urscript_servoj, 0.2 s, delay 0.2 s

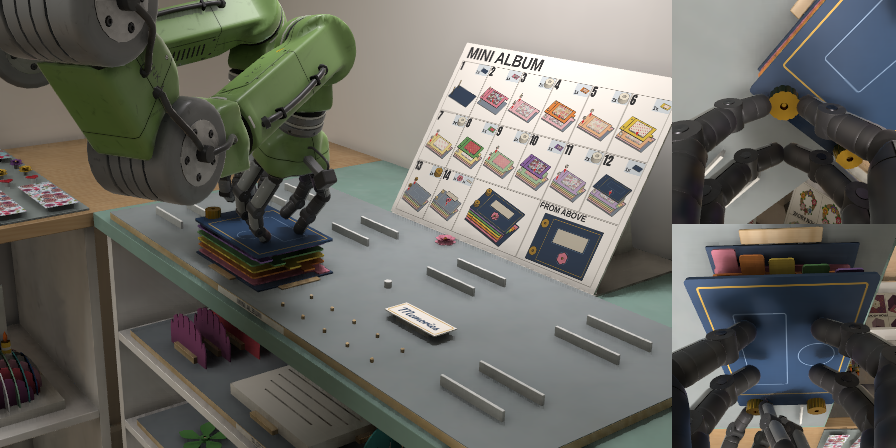R joints -28 -16 39 82 160 116 -7, 400 62 883, 1 37 -93, -100 2 0, 36, tips 18 -26 146, 18 26 147, -18 26 147, -18 -26 147. L joints -4 -30 70 59 43 -128 89, 425 186 882, -5 6 -100, -77 -64 0, 16, tips 19 16 147, 18 -16 147, -18 -7 143, -18 7 143. Torso joints 785. Base. Camera -225 -936 1277, 55 77 -32, 81 -58 1
servoj([-0.4853, -0.2714, 0.6797, 1.4371, 2.7925, 2.0281, -0.1157]) # right
rq_move(182) # right
set_thumb([0.018, -0.026, 0.146]) # right
set_index([0.018, 0.026, 0.147]) # right
set_middle([-0.018, 0.026, 0.147]) # right
set_ring([-0.018, -0.026, 0.147]) # right
servoj([-0.0720, -0.5309, 1.2245, 1.0382, 0.7448, -2.2355, 1.5506]) # left
rq_move(222) # left
set_thumb([0.019, 0.016, 0.147]) # left
set_index([0.018, -0.016, 0.147]) # left
set_middle([-0.018, -0.007, 0.143]) # left
set_ring([-0.018, 0.007, 0.143]) # left
set_torso([0.785])
set_base([0.000, 0.000, 0.0000])

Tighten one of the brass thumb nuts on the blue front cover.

servoj([-0.4855, -0.2885, 0.7064, 1.4186, 2.8008, 2.0131, -0.1093]) # right
rq_move(177) # right
set_thumb([0.019, -0.026, 0.147]) # right
set_index([0.018, 0.028, 0.147]) # right
servoj([-0.0710, -0.4708, 1.0812, 1.1781, 0.7173, -2.2185, 0.6207]) # left
rq_move(253) # left
set_thumb([0.019, 0.004, 0.142]) # left
set_index([0.018, -0.001, 0.140]) # left
set_middle([-0.018, -0.001, 0.141]) # left
set_ring([-0.018, 0.002, 0.141]) # left
set_torso([0.784])
